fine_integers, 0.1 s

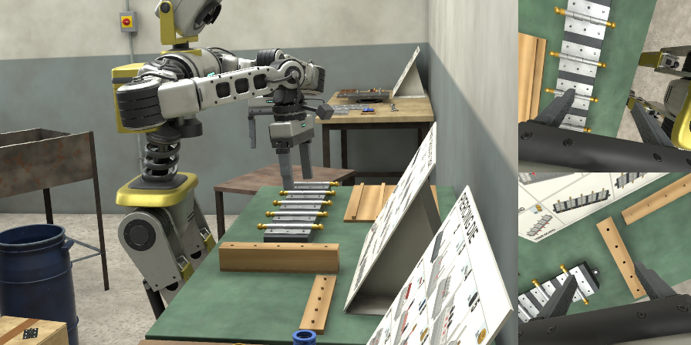R 371 -379 181, 8 -3 -100, -28 -96 0, 88. L 262 2 184, 0 -15 -99, -100 2 0, 88. Base. Camera 541 -1776 511, -17 96 -22, 99 16 -5
37123,-37910,18137,30905,-4427,1368,8790,26215,195,18357,21189,-21700,1632,8782,0,0,0

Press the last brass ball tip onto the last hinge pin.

done
